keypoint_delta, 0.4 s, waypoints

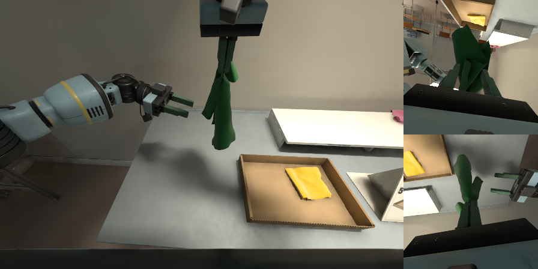R 52 131 356, 0 98 21, -100 1 -5, 2. L -46 270 381, 95 21 -22, 23 0 97, 50. Base. Head 0 46. Camera 579, 0 72 70, 100 0 0

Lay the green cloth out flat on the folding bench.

R500500500505500500496500500 L507500503502500495494500487 B500500500
